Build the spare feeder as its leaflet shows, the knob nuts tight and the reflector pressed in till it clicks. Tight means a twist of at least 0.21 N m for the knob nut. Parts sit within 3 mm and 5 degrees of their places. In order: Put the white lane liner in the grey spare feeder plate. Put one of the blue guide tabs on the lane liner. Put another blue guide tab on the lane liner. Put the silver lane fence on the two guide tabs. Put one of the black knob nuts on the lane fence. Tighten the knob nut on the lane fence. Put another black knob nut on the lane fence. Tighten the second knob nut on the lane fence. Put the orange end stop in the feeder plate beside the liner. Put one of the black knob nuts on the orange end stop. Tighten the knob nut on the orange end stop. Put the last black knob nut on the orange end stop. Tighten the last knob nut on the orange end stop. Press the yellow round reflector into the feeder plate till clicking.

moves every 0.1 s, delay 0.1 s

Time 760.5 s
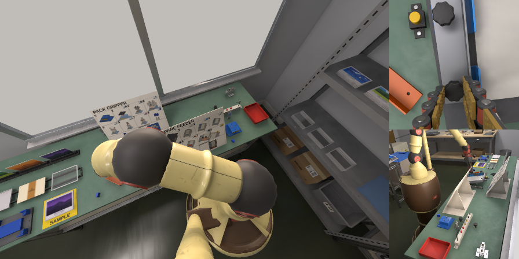C562 R404705294491598518599507513026e479559266

R502499499496551509500
R502499499495551509500
R502499499495552510500
R502499499495552510500
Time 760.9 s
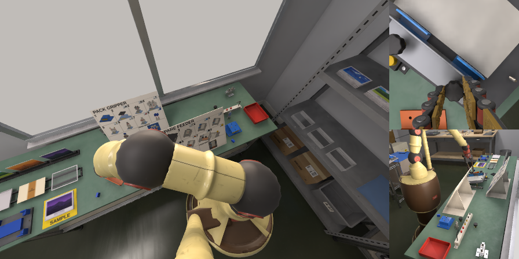C562 R404705294491598519573520434026e480560266

R502498499495551510500
R502498499495551510500
R502498499495552510500
R502498498495552510500
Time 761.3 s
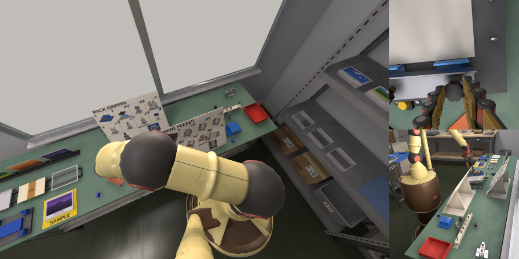C562 R405705294491598519515521403026e482561266

R502498498495552510500
R502498499495551510500
R501498499495551510500
R501498499495552510500
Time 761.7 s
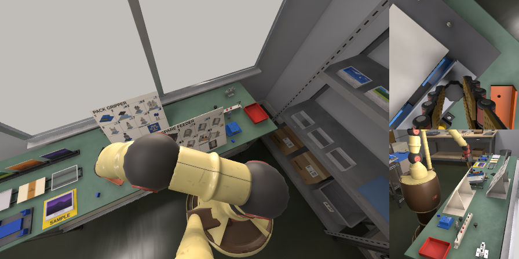C562 R405705294491598520442511419026e483562265

R501498499495552510500
R501497499495551510500
R501497499495551510500
R501497500496552510500
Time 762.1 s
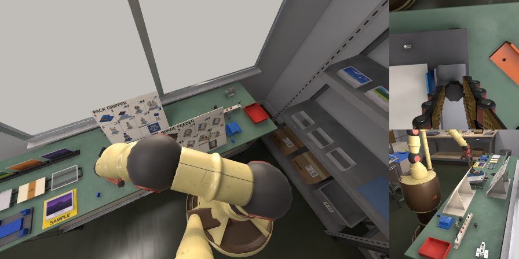C562 R405705294492598519402496481026e484564265

R501497500496552510500
R501497500496552510500
R501497500496551510500
R501497500496550510500
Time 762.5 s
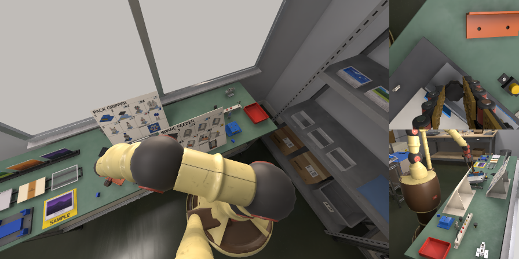C562 R404705294492598519417483554026e485565265

R501497500497544509500
R502497500497535507500
R502497500499520504500
R502497500500507501500
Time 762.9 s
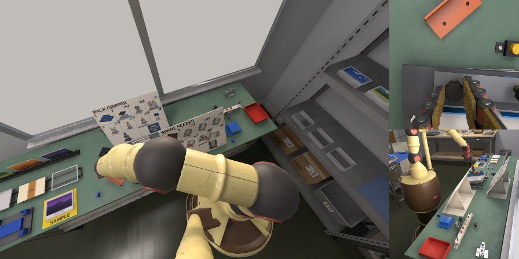C562 R404705294492598519456480587026e486566265

hold
hold
R502497500501499500515
R502497500501499500512e501511498
hold
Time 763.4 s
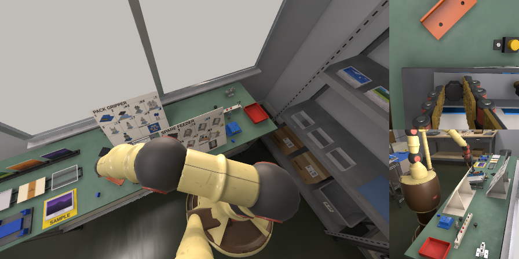C562 R405705294492598519456480588026e487566265

R502497500500500499500
Re499506499
hold
hold
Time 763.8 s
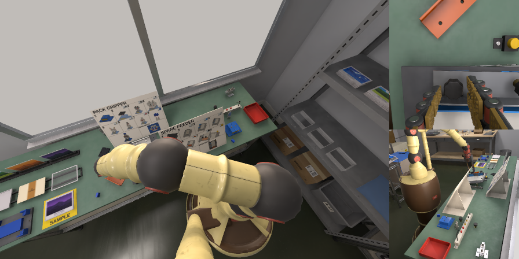C562 R404705294493598518457480588038e487567265

hold
R501498498501496500500
R502496498501488498500
R502495499502475495500
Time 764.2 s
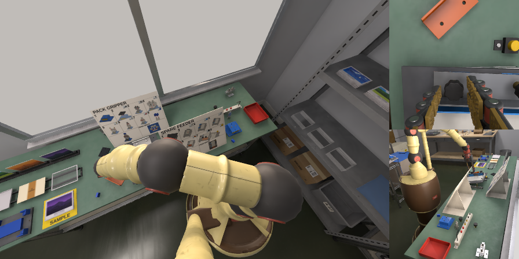C562 R404704294492598519449480584038e487567265

R501496499504460492500
R500498499505451491500
R501499499505447490500
R502499499504446490500
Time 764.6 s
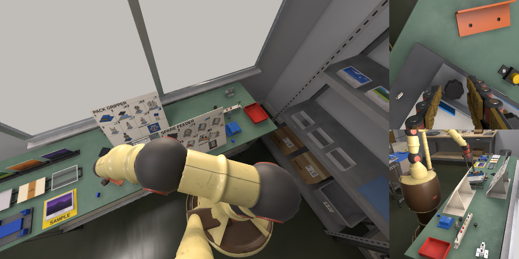C562 R404704294492598520407486533038e486565265

R501498499504446490500
R501498500505447490500
R501498500505447489500
R502499499505446489500
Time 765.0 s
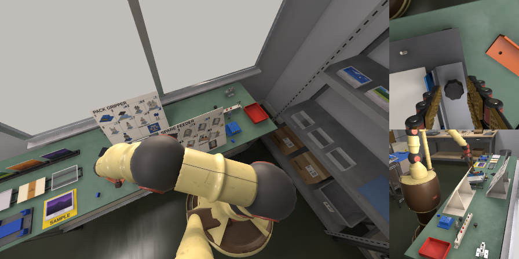C562 R404704294492598519410501457038e484563265

R501499499505446490500
R501499499505447490500
R501498499505447490500
R501498499504446490500
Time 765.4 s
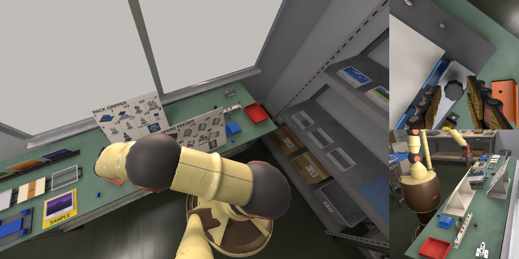C562 R404704294491598519468516407038e483562265

R501498500504446490500
R502498500505447489500
R502498499505447490500
R501497498505446490500
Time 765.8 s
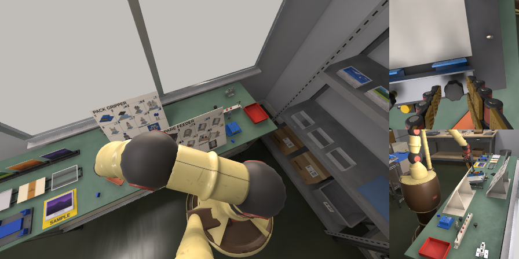C562 R405704294491598518545520413038e481560266

R500498499505446490500
R500499500505446490500
R501499500505447490500
R500498499505447490500
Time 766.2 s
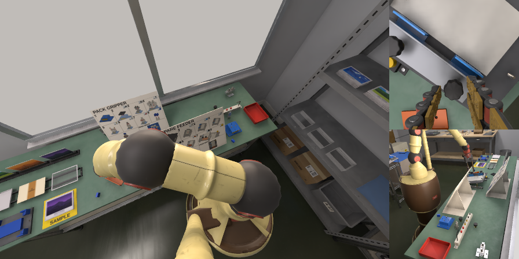C562 R404704294491598518595514473038e480559266

R501499498505446490500
R502499499505446490500
R502498500505447490500
R502498500505447489500
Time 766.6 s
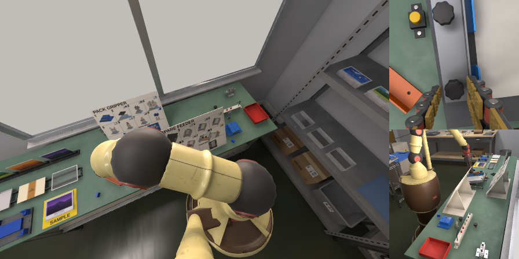C562 R404704294492598518587498549038e479558266

R501498499505446489500
R501499499504454491500
R500500500502468494500
R501500500501482497500
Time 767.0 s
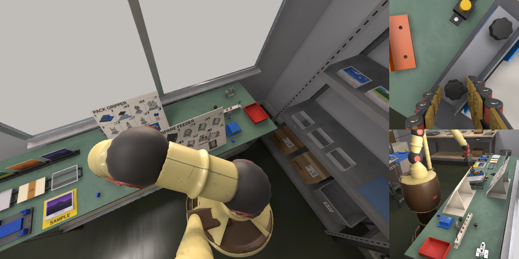C562 R404705294492598518539486591038e477557267

R501499499501492499500
hold
hold
R501498500500501500479
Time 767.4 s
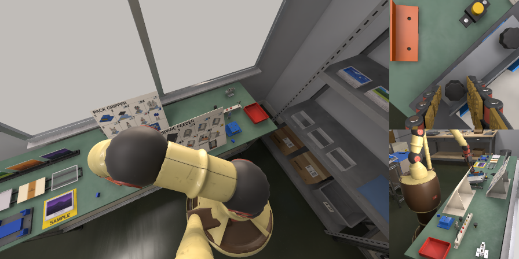C562 R404705294492598519532485594038e477557267

hold
hold
hold
hold
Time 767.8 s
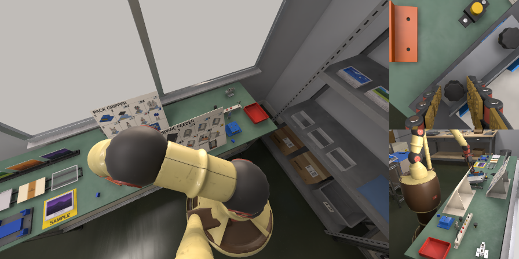C562 R404705294492598519533485593034e477557267

hold
hold
hold
hold
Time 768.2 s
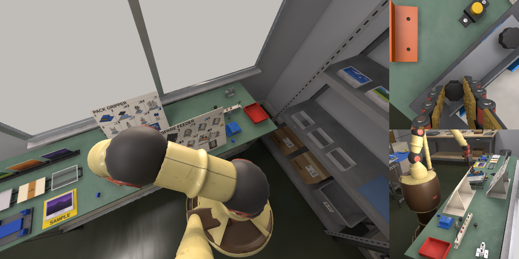C562 R404705294492598519532485593026e477557267

hold
R502498499499507502500
R501498499498519504500
R501498499497533506500
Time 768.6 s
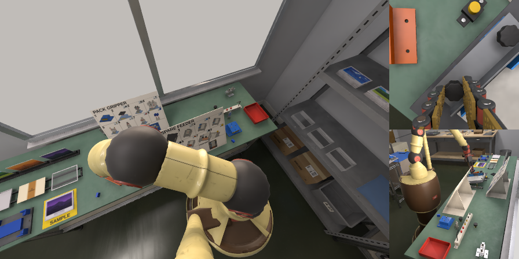C562 R404705294492598519544487589026e477557267

R501498499496544509500
R501498499496549510500
R501498499496551510500
R501498499495552510500
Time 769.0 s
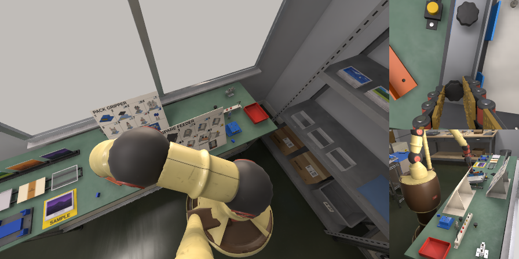C562 R404705294492598518591500541026e478558266

R502498499495552510500
R502498499495551510500
R502498499496551510500
R502498499496552510500
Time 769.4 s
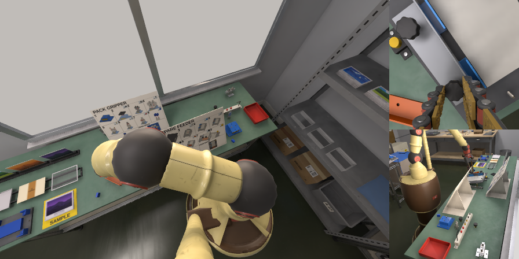C562 R404705294491598519593515467026e479559266

R501497499495552510500
R501497499495552510500
R501497498495551510500
R501497498495551510500
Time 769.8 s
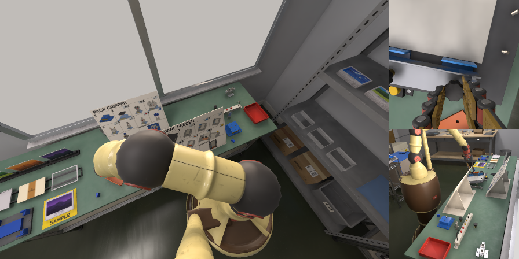C562 R404705294491598519542521412026e480560266

R501497498495552510500
R501497498495552510500
R501497498495552510500
R501497499495551510500
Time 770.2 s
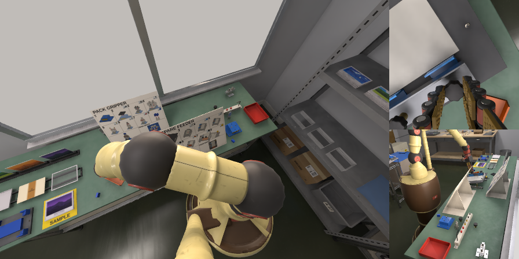C562 R404705294491598519458514410026e481561265

R501497499495551510500
R501497499496552510500
R501497499496552510500
R501497499496552510500
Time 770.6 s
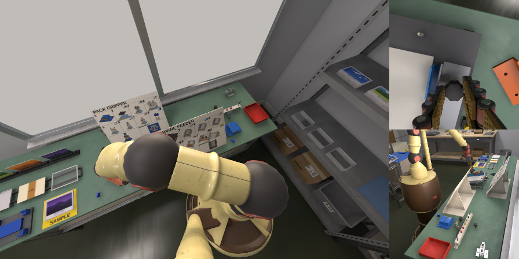C562 R404705294492598520411502455026e483563265

R501497499496552510500
R501497500496551510500
R501497500496551510500
R501497500496552510500
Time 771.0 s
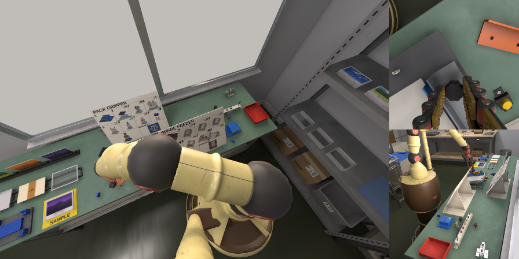C562 R404705294492598519405487528026e484564265

R501497500496552510500
R501496500496547509500
R501496500497540508500
R501496500498527505500
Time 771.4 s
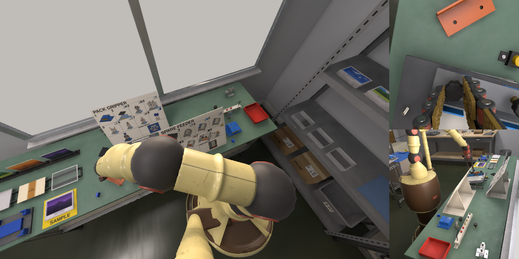C562 R404705294492598519446480582026e485565265

R501496500499513502500
hold
hold
R501496500500499500514
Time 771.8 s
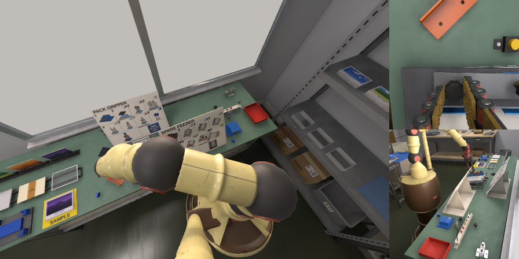C562 R404705294492598519457480588026e485565265

R501496500500499500512
hold
hold
hold
hold
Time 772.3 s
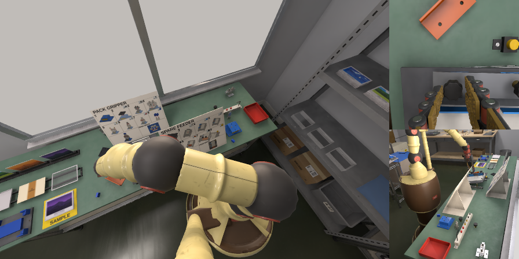C562 R404704294492598519456480588038e485565265

R501499498500499500500
R501497498501492499500
R502495498502483497500
R502496498503468494500
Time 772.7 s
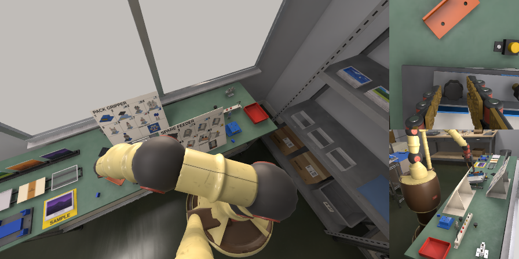C562 R404704294492598519446480582038e485564265

R501498499504455491500
R501500499505449490500
R501499499505448490500
R502498499504448490500
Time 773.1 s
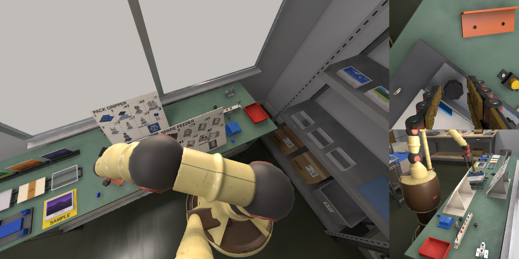C562 R404704294492598520404487525038e484563265

R502497500504448490500
R502499500505448490500
R501499499505448490500
R501499499505448490500
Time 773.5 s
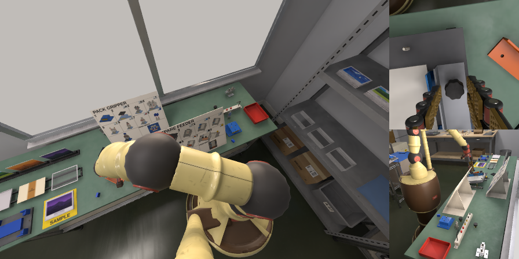C562 R404704294491598520413502451038e482562265

R501498499505448490500
R502499499505448490500
R501497499504448490500
R501497500504448490500
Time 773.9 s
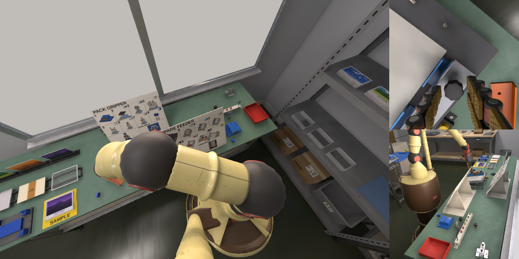C562 R405704294491598519472516405038e481560266

R501498500505448490500
R501499499505448490500
R501498499505447490500
R500497499505447490500
